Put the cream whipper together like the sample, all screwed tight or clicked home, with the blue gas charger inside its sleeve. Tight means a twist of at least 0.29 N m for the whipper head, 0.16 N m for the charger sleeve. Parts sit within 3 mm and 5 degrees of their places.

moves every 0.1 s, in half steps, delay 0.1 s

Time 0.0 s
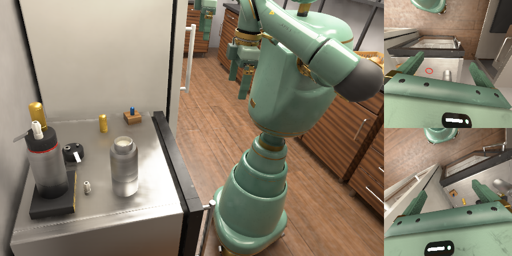C533 R519564503500600500509500400110e540518572 L541579424501600498510498400110e594547381

hold
B500502502
L502500501 B499509507
R501500498 L501500498 B498518514
B497526520
B497533526
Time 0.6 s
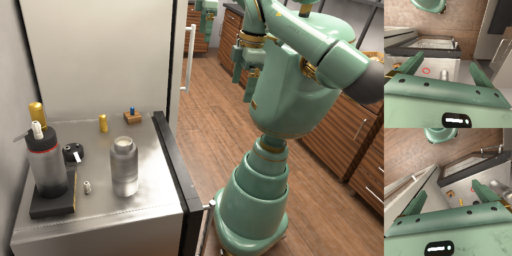C533 R520564496500600500512500401110e539518567 L544579417501600498513498401110e598547377

B496538530
B495542533
B495544534
B495545535
B495543533
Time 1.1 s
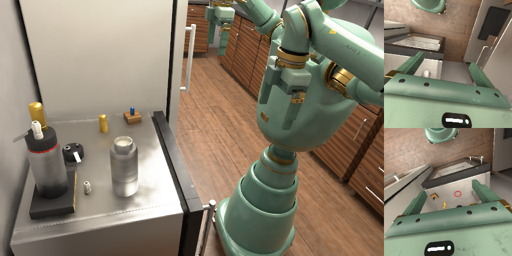C533 R528564462500600501523500403110e539518537 L561579387502600498524498403110e618547355

B495538530
B496532526
B497525520
B499518513
B500509506
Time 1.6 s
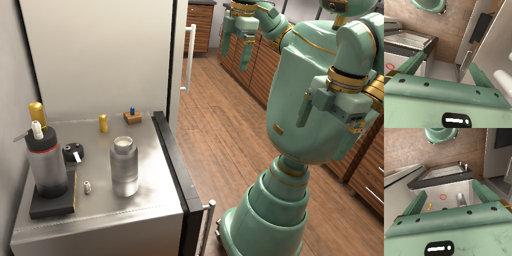C533 R538564436500600501533501405110e541518510 L578579365501600499533498406110e639547337

B501503502
B503502502
B506503503
B510505505
R500500496 B513507507
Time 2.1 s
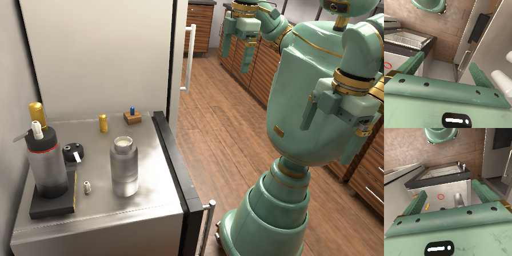C533 R538564433500600500534500406110e541518505 L579579362502600498535498406110e641547334

B515509508
B518510510
B520512511
B522513512
B524515514
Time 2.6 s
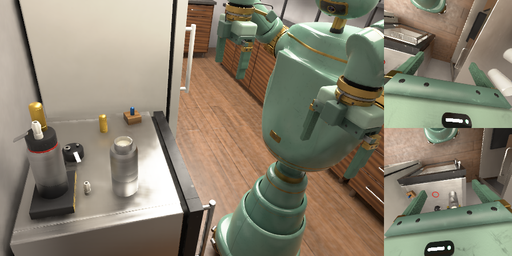C533 R532564421500600500537500407110e533518494 L576579352502600498538498407110e639547327

B526516515
B528516515
B529517515
B529518516
B529518517
